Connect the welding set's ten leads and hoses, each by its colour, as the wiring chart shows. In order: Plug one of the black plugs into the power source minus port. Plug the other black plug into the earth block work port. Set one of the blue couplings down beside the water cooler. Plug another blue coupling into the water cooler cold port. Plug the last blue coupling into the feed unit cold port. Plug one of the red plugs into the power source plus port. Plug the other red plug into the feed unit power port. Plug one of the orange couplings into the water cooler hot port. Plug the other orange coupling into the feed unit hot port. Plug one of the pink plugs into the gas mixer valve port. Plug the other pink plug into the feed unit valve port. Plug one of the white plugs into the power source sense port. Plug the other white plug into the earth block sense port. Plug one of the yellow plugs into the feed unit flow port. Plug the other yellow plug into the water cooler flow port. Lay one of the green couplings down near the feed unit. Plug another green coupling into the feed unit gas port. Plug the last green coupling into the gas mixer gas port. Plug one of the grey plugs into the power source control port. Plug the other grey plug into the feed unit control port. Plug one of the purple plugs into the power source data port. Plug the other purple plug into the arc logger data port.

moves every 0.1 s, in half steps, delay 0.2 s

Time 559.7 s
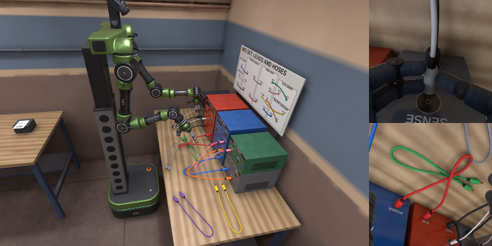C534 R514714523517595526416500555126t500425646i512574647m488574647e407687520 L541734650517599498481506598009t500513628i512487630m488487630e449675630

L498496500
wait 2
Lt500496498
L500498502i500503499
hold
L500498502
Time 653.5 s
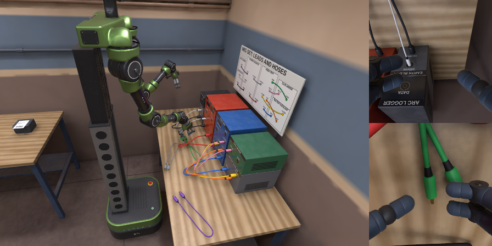C534 R515754578497599513403500474033t500474629i512524631m488524631e454663502 L496681669534594500500500600060t500539637i512462638m488462638e424667595

Rt500503500i500497500m500497500
R498502498t500503499i500498499m500498499
R498506500498500500500t500503500i500497500m500497500
R500508500t500503499i500497499m500497499
R500510502496500500500t500507497i500494498m500494498
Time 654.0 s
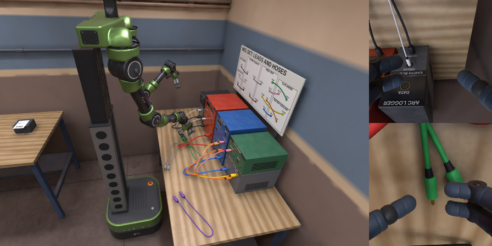C534 R515755578497599513403500474028t500477629i512522630m488522630e454662503 L496681669534594500500500600060t500539637i512462638m488462638e424667595

R500512502t500501500i500499500m500499500
R500512502496498498500t500499501i500501501m500501501
R500512500
R500512500496500498500
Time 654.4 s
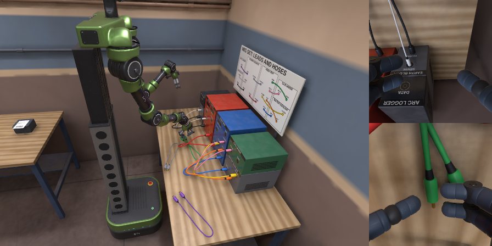C534 R515757579497599511403500474022t500480628i512519630m488520630e456661505 L496681669534594500500500600060t500539637i512462638m488462638e424667595

R500510500496500498500t500499501
R500510502
R500512500496500498500
R500512500
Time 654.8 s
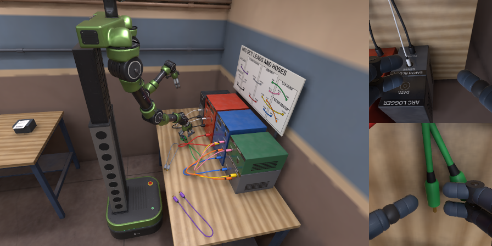C534 R515759579498600509403500474026t500478629i512521631m488521630e457660508 L496681669534594500500500600060t500539637i512462638m488462638e424667595

R500510502
R500510502496498500500
R500510500
R498496496502500500500
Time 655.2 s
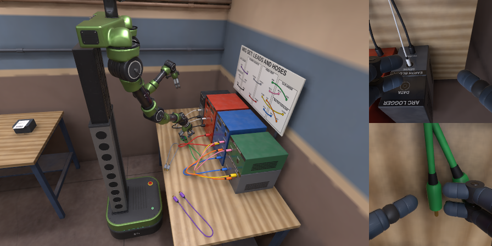C534 R516761580498600507404500474026t500478630i512520630m488521630e459658511 L496681669534594500500500600060t500539637i512462638m488462638e424667595

Ri500502501
hold
Ri500502501
hold
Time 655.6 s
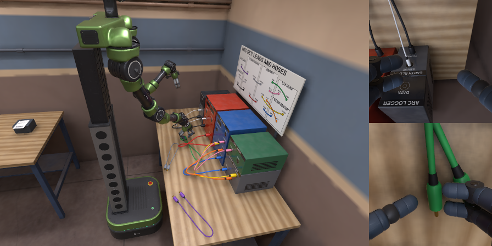C534 R515760580498600507404500474026t500478630i512520630m488521630e459658510 L496681669534594500500500600060t500539637i512462638m488462638e424667595

Ri500501501
hold
hold
hold
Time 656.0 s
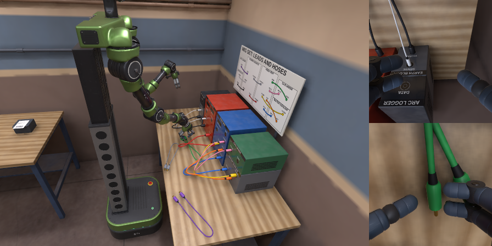C534 R515760580498600508404500474026t500478630i512521631m488521630e458658510 L496681669534594500500500600060t500539637i512462638m488462638e424667595

hold
hold
hold
hold
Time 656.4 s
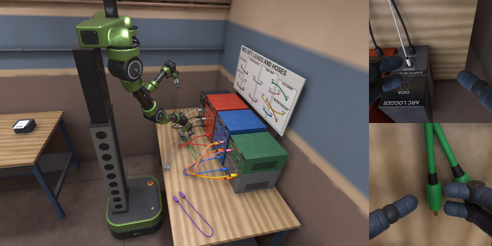C534 R515760580498600508404500474026t500478630i512521631m488521630e458658510 L496681669534594500500500600060t500539637i512462638m488462638e424667595

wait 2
R500500498
R502500498498502498500
R506500500498504498500
R506500500498506498500i500500501
